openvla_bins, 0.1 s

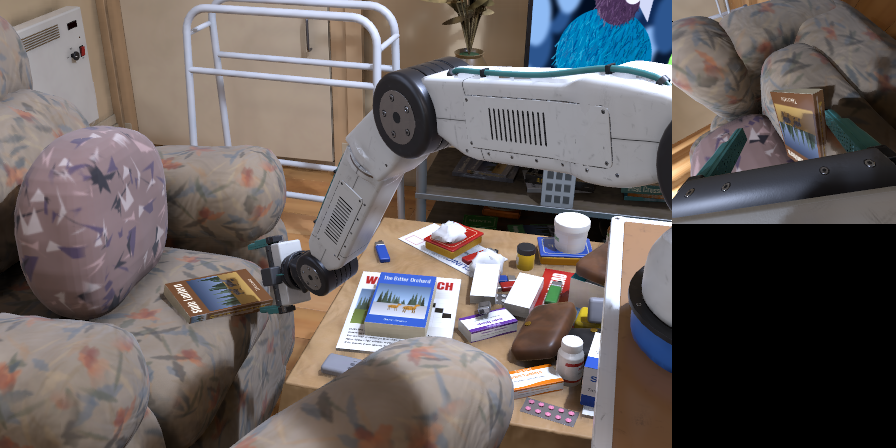R -141 101 1587, -57 14 81, 19 98 -3, 110. Camera 883, -3 -89 -46

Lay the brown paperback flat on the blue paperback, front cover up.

126 133 132 132 127 132 254
